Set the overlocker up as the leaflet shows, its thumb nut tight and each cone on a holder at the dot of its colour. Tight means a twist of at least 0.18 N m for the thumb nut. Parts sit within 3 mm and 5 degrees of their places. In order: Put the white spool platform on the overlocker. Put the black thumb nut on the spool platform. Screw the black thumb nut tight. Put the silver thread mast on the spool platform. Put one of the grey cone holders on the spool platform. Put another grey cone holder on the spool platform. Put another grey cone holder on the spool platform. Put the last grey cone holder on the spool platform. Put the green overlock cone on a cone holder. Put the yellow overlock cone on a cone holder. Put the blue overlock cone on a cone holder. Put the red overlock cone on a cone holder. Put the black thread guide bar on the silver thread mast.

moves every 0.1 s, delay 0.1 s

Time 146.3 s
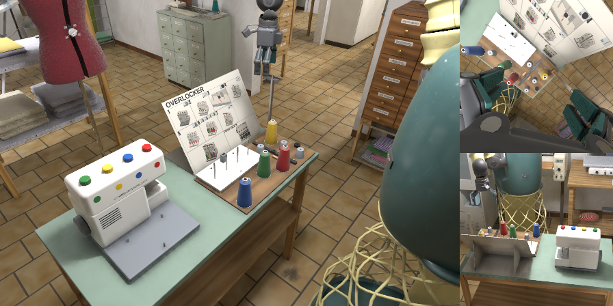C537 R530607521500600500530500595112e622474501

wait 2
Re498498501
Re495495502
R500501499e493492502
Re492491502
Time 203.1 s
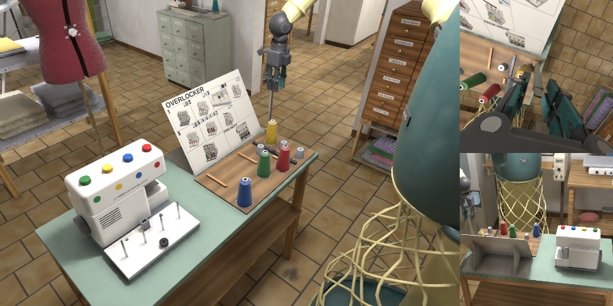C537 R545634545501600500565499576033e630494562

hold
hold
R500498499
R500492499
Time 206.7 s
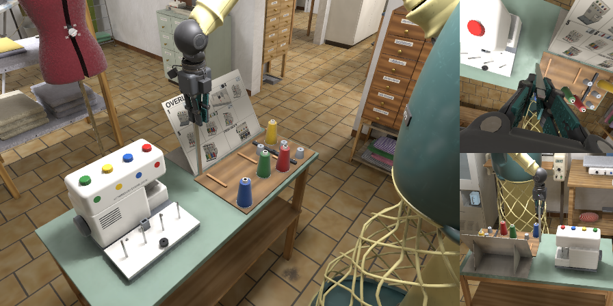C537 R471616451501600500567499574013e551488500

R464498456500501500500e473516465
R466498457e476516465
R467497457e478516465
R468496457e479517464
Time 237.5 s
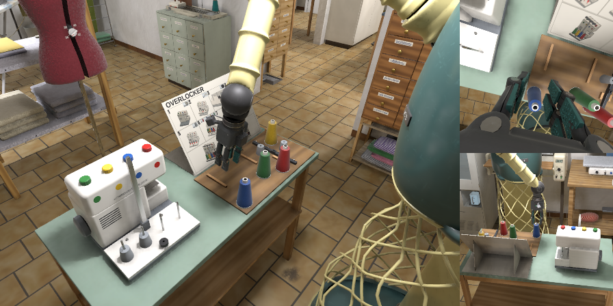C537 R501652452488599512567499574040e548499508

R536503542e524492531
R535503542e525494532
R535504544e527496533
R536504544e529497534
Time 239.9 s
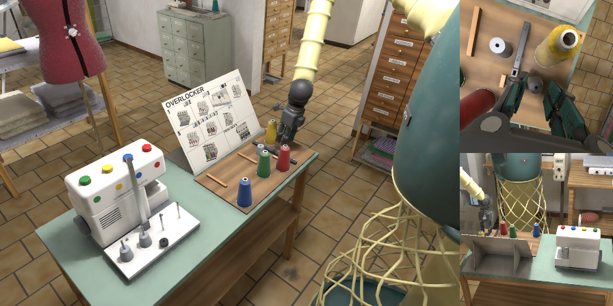C537 R555682518487599512568500573040e594522564

R500508499500499501480
hold
R500499500500500500500
hold
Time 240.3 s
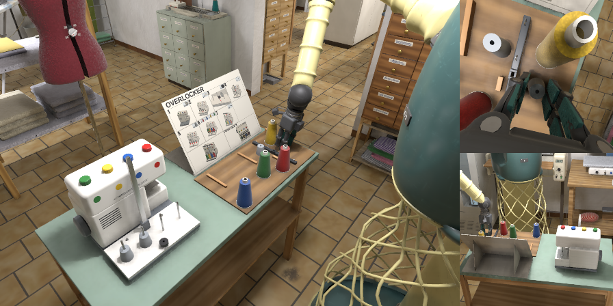C537 R555685518487598511568501574026e594525565

R499497500
R499490500
R500482500500500500493e503481495
R501477499500500500504e504477493
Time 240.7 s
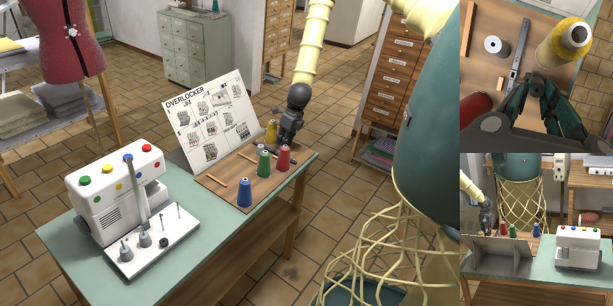C537 R555682518487598511568501574026e595520564

R501478498e505477493
R500486499
hold
hold
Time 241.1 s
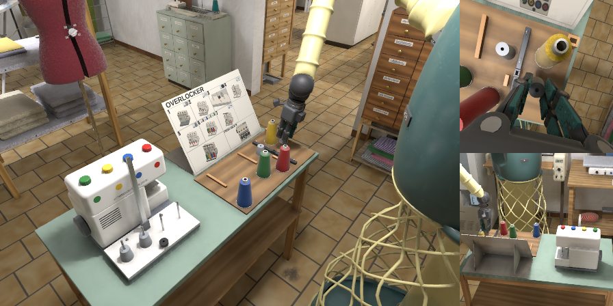C537 R555674518487598511568501574025e597514562

hold
hold
hold
R490498491
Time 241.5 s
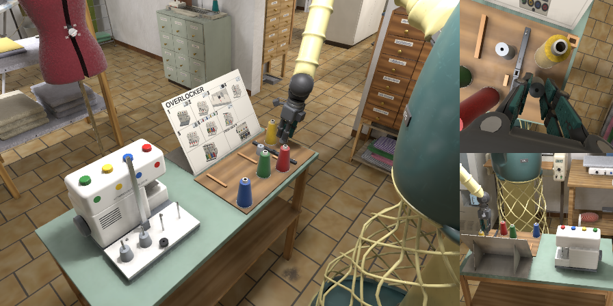C537 R555675518487599511568501574025e596514562

R478497482
R467494474
R459492469e458493472
R456491465e455492467
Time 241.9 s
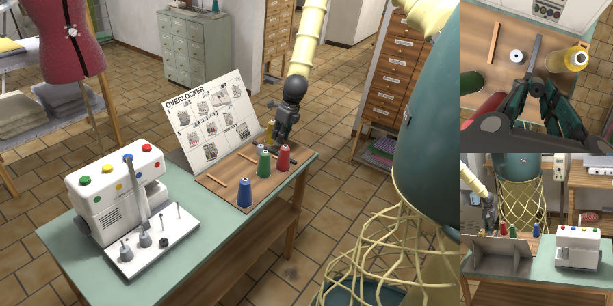C537 R544673510487598512568500574025e582512553

R457492464500500501500e459494467
R457492466e464495467
R457493467
R458492465
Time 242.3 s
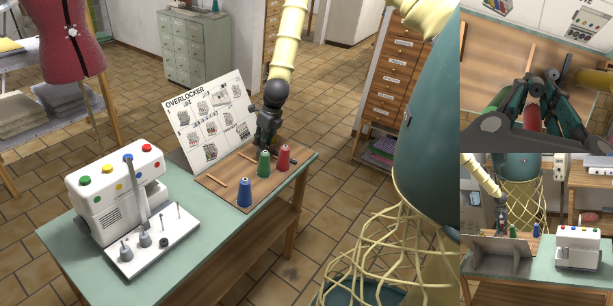C537 R525670495487598512568500573025e565510538

R458492464
R458492463
R458492462
R459492461e476503470
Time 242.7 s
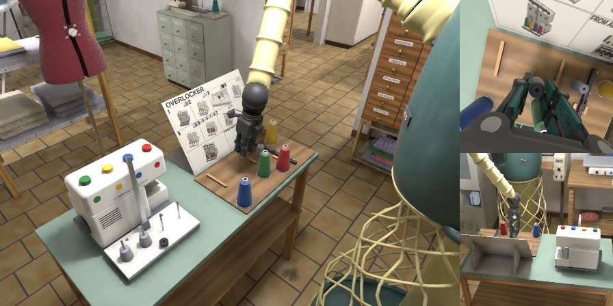C537 R507666479487598512568500573025e552508522

R459492459e478506472
R460492458e478506471
R462492458e479507470
R463492458e481507471
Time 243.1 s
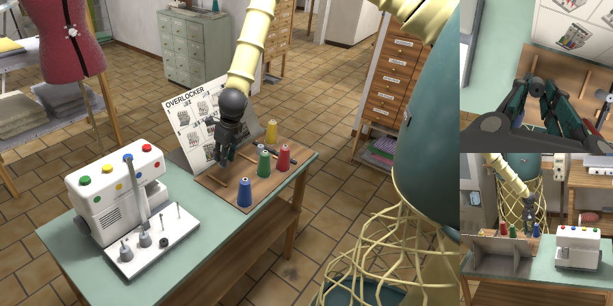C537 R489663462487598512568500573025e542511510

R465492457500500501500e482509471
R466492457e482509469
R466491456e483509469
R467491455e484510469
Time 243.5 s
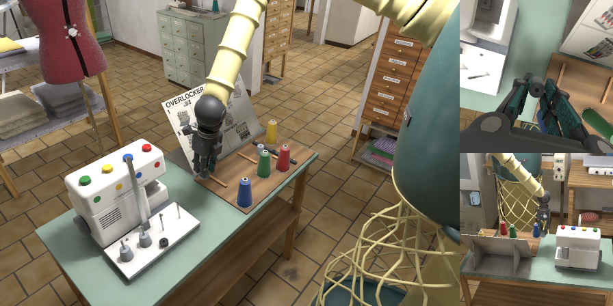C537 R474660443487598512568500573025e534515496

R468492455e485512469
R468492456e485513467
R469493456e486514467
R468493454e487514465
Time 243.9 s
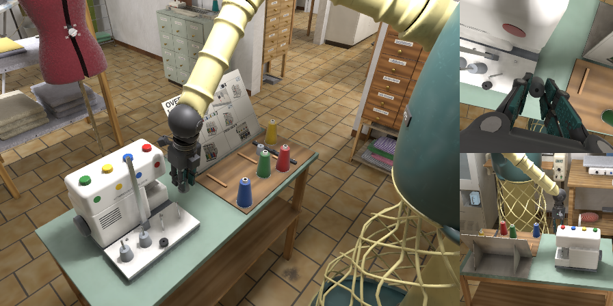C537 R460656424487598512568500573025e527521482

R470495455e488516465
R478504467500500502500e490517473
R487512481
R495510494
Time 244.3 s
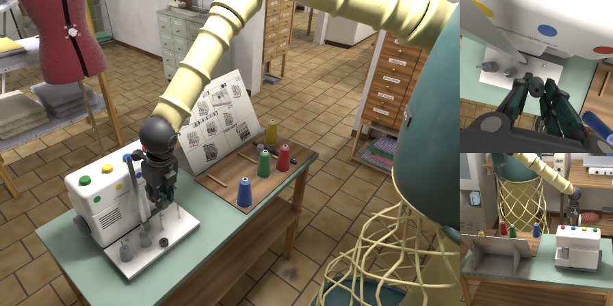C537 R449656408486598512568500573025e523529470

hold
hold
R500500500
R500501500
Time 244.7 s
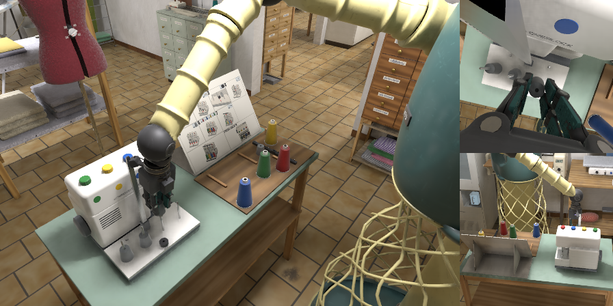C537 R448658407485598512568501573025e523529470

R500504500500500498500
R501506500
R500506500500500499500
R500505500
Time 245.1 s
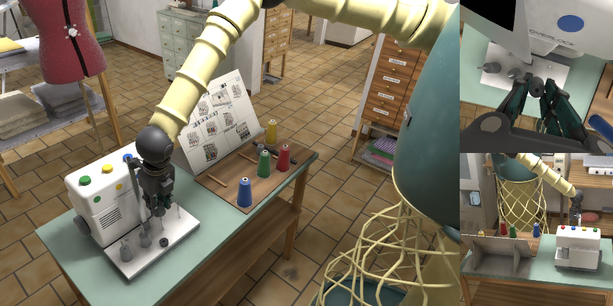C537 R448660407487598512568500573025e522531470

R500505500
R501505500
hold
hold
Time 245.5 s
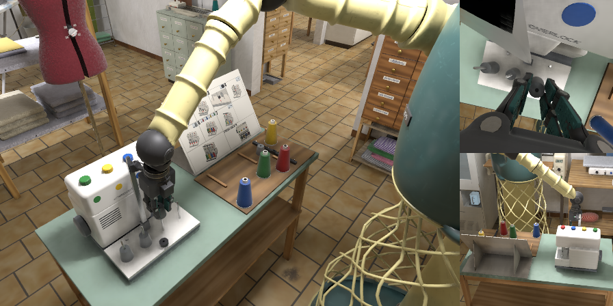C537 R448662407487598512568500573025e522532469

R500499500
hold
R500501500
R500509500
R500518499e497515499
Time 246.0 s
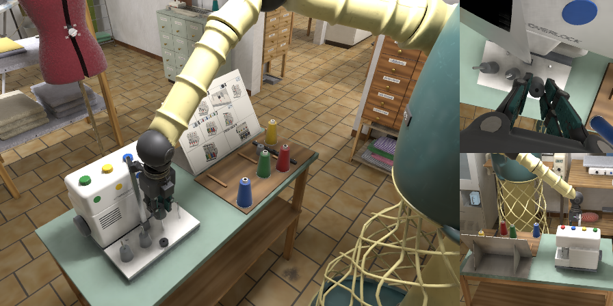C537 R448663407487598512568500573025e522533469

R500525499
R500528499
R500526499
R500523499
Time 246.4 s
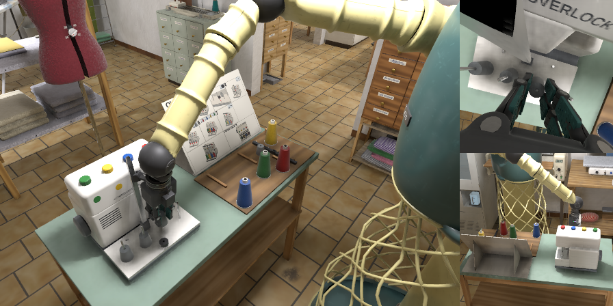C537 R448673407487598512568500573026e520542467

R500515500e498513499
R500510500500500500516
hold
hold
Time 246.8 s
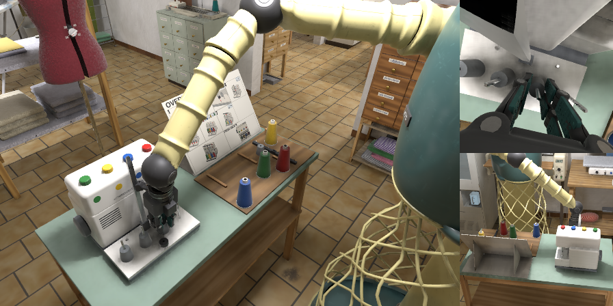C537 R448680407487598512568500573039e519546466

hold
hold
hold
hold
R500488500
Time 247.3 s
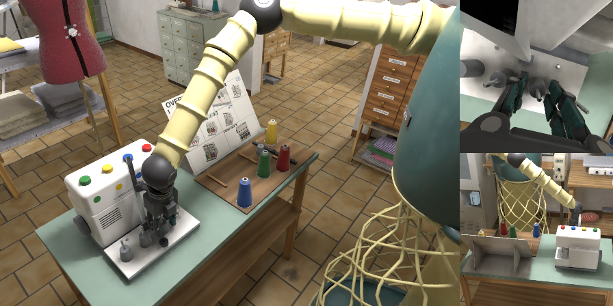C537 R448680407487598512568500573042e519546466

R500474500
R500459500e505472508
R503453502500500500503e507468512
R509456512500501500503e510465519
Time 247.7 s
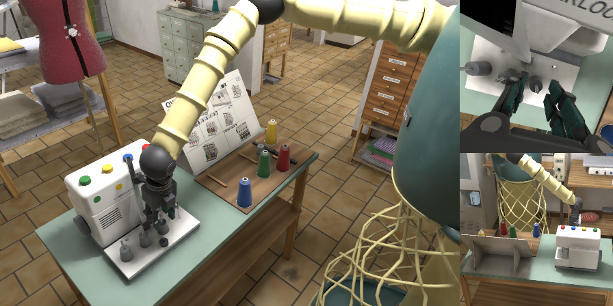C537 R448667407487598512568500573042e521534470

R516467524500503499503
R522484536500505499495
R525498543500506500500e513480532
R527505546500506499500e513486535
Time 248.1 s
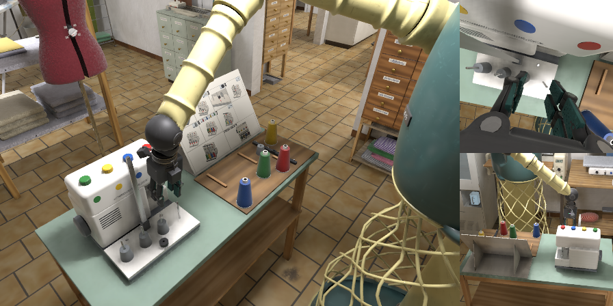C537 R455656419487598513572500570040e527522481

R528505546500506499500e514486533
R529503545500506499500e515486531
R529502545500506499500e516486531
R529503545500506499500e516487530
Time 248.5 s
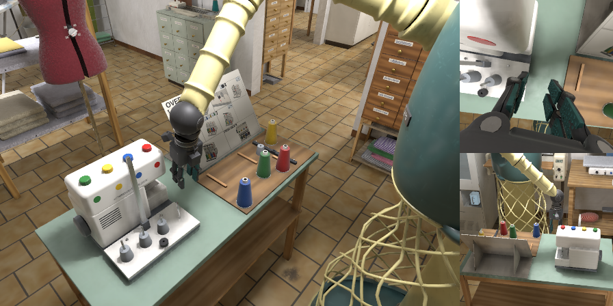C537 R468657438489598513577500563040e534516495

R529504545500506500500e517488529
R530505546500507500500e518490530
R530504547501507499500e519490530
R530504546501506499500e519491529
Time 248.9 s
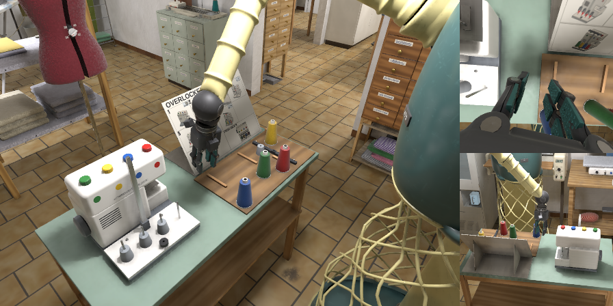C537 R480659458490599514583501555040e541510508

R531505544500506499500e520492528
R531504543500506499500e521493528
R532504543501506499500e522494528
R533504543501506500500e523494527
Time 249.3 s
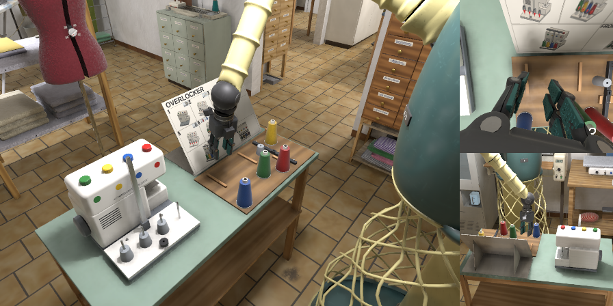C537 R494661478492599515588500548040e551507521

R534505541500506500500e523494526
R536504539500506499500e524494526
R537503537501506499500e525495525
R539503534501506500500e526496525
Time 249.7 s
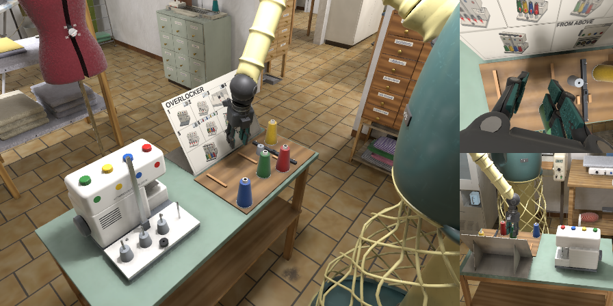C537 R509663495493599515592500540040e562505532

R540505532500506500500e527497525
R539511529500506499500e523503524
R536519524500505499500
R522524514501503500500
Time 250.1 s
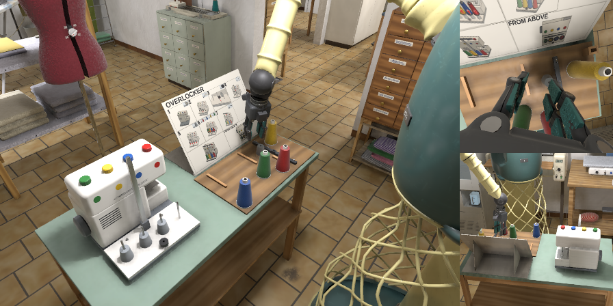C537 R526667509495599516595500532040e572507543

R509526505
R501517500
hold
R500499499500500500500
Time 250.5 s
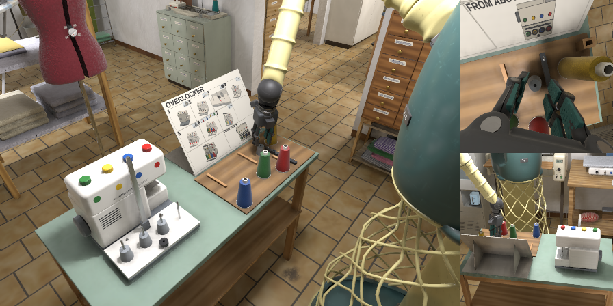C537 R530676511495598517595500530040e570512544

hold
R500501500
R499507499
R499514499
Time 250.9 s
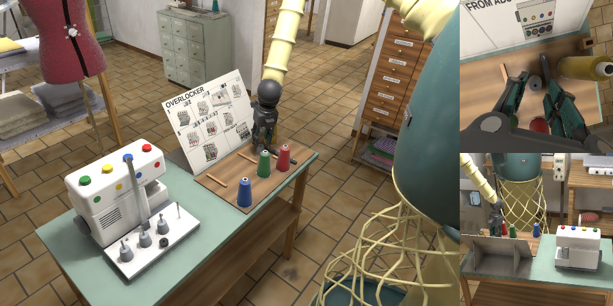C537 R530676511495598517595500530040e569514544

R500517499
R500517499
R500513499
R500508500500500500480
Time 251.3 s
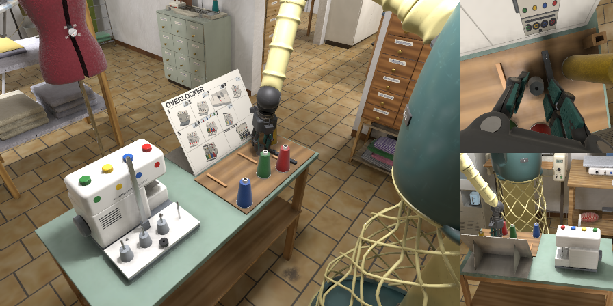C537 R530683511495599517595500530040e566520545

R501502499
R501499499
R500498499
R500497500
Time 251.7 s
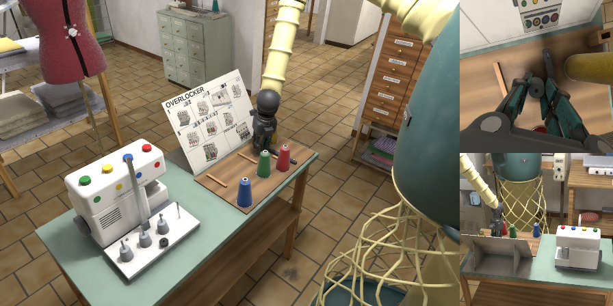C537 R530684511495599516595500530027e566520545

R500490499
R501482499500500500490
R501478499
R501478499
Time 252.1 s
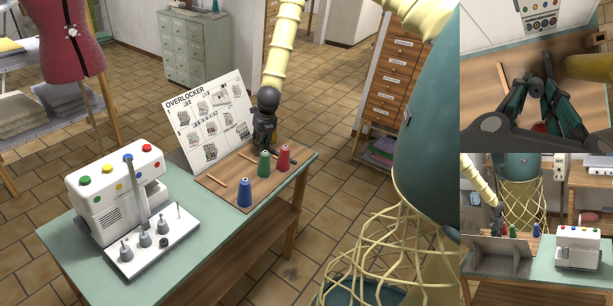C537 R530679511495599516595500530027e569514545

R500487500
hold
R499500500
hold
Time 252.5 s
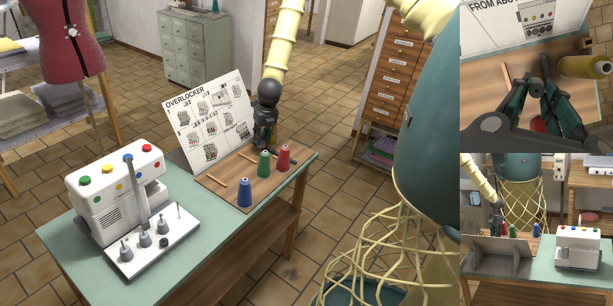C537 R530674511495599516595500530027e570512544

hold
hold
R493497490500498500500
R484495480500496500500
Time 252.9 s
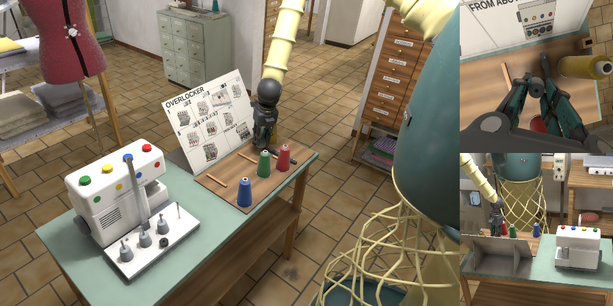C537 R530674510495599516595500530027e569511543

R474493469501495500500
R468491461500494500500
R465489455500493500500e473497469
R465489454500493500500e475497470
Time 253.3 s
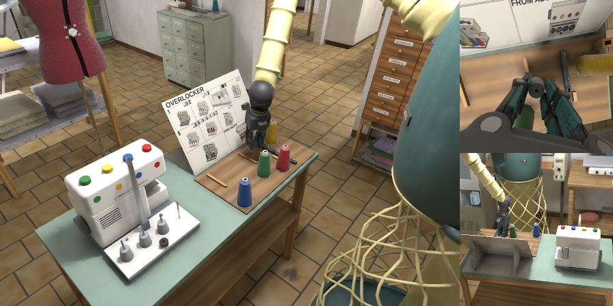C537 R518671496494598516593499538027e558509531

R466489456500493500500e476498469
R466489457500493501500e479498471
R467490457499493501500
R469490457499493500500
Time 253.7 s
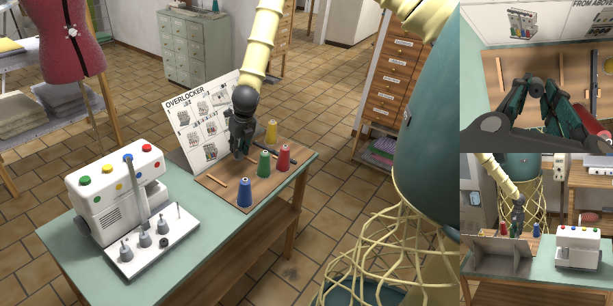C537 R503666477492598516588499547027e548509518

R469490457500493500500e482502472
R468490457500492500500e483504474
R468491457500492501500e484506475
R467490457500493501500e484506473
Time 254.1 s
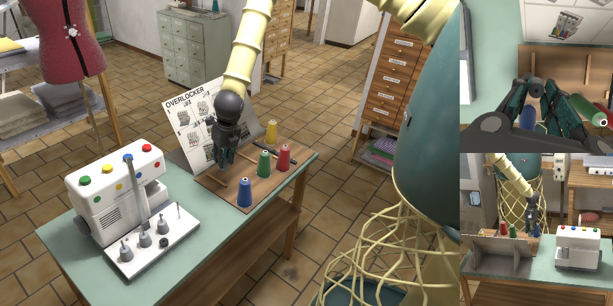C537 R489662459491598515582499557027e540511506

R467491457500493501500e484508473
R466491458500493500500e485509474
R467491458500493500500e486510474
R467490456499493501500e486511473
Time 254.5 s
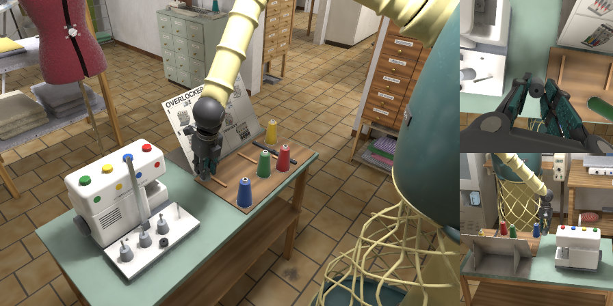C537 R475658440490598514576499565027e533515494

R468490456500493501500e486512472
R468491459500493501500e487513472
R476502470500495500500e489515478
R486512483e491516485
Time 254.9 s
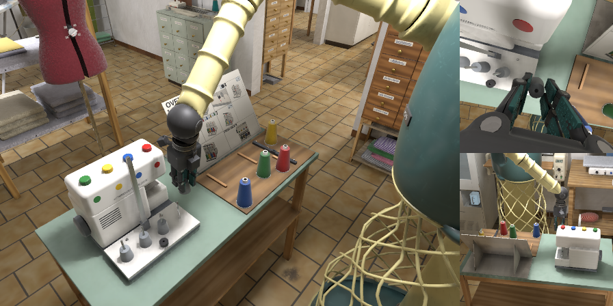C537 R461655422488598513569499572027e528521482

R494510494499499501500
hold
R501499501
hold
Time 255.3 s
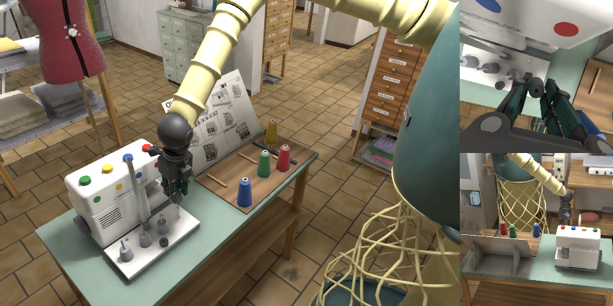C537 R459658420487598512568500574027e527523481

hold
hold
R500500501
hold
